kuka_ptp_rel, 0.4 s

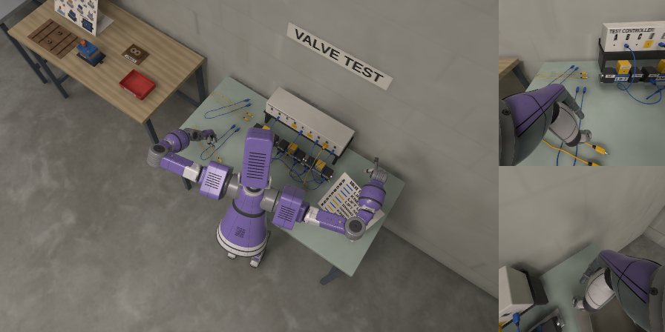R joints 61 101 -41 95 96 -66 78, 421 -522 325, 30 54 -78, 38 -82 -42, 14, tips 15 27 124, 15 68 125, 7 43 74, -10 40 66. L joints 43 102 -57 116 113 -24 11, 354 354 157, -12 -47 -87, -99 -4 16, 13, tips 15 -27 124, 15 -67 125, 7 -43 74, -10 -40 66. Torso joints 495. Base. Camera -582 -171 2198, 39 12 -91, 35 -94 2

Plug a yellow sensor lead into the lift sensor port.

L: PTP_REL {A1 7.65, A2 -7.57, A3 -13.36, A4 -13.94, A5 26.14, A6 -10.63, A7 -52.00}
